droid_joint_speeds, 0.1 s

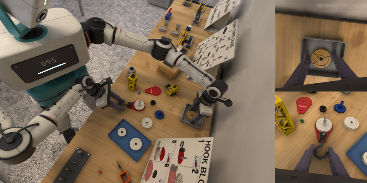R joints 83 -7 -105 113 41 -67 75, 297 207 19, 33 51 -79, 84 -54 0, 42. L joints 79 46 -75 43 79 -89 38, 575 492 16, 0 0 -100, 67 -74 0, 67. Torso joints 259. Base. Camera 617 3 725, -40 39 -83, 61 79 8

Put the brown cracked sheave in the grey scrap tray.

[0.00, 0.00, 0.00, 0.00, 0.00, 0.00, 0.00, 0.73, 0.05, 0.02, 0.01, 0.04, -0.01, -0.06, 0.02, 0.48, 0.000, 0.000, 0.000, 0.00]
